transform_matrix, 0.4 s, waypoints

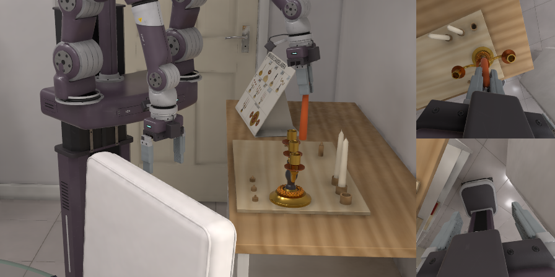R 328 -123 196, 0 0 -100, 0 -100 0, 94. L 475 274 350, 20 4 -98, 20 -98 0, 15. Base. Camera 1423 -1092 751, -66 68 -32, 71 70 2
right matrix: 1.000 0.000 -0.003 0.328 0.000 -1.000 -0.001 -0.123 -0.003 0.001 -1.000 0.196; gripper: 0.094
left matrix: 0.960 0.201 0.197 0.475 0.197 -0.980 0.043 0.274 0.201 -0.002 -0.980 0.350; gripper: 0.015
base: 0.000 0.000 0.000

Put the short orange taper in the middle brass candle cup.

right matrix: 1.000 0.000 -0.002 0.327 0.000 -1.000 0.000 -0.123 -0.002 0.000 -1.000 0.196
left matrix: 0.959 0.202 0.201 0.449 0.197 -0.979 0.044 0.268 0.205 -0.003 -0.979 0.343; gripper: 0.000
